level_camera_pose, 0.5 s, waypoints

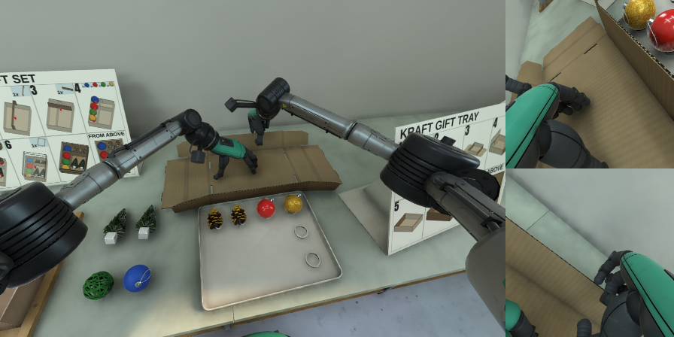R 21 427 559, 1 100 -5, -23 6 97, 31, tips 16 17 107, 15 81 109, 6 44 74, -10 40 66, -22 39 60. L -37 471 439, 6 100 2, -97 6 -23, 96, tips 14 13 120, 21 -103 125, 4 -104 125, -12 -104 122, -28 -101 104. Base. Head -14 38. Camera 484, 2 71 70, 100 -3 0
R505607390501600495477506597031t500500500i500500500m500500500r500500500l500500500 L491618360506600502403506477096t500500500i500500500m500500500r500500500l500500500 B500500500 E500500

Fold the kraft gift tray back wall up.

R507609386502600492477508597026i501491499m500499499 L489623360502600500403502476096t497499500i500499500m497506502r500501500l500498500
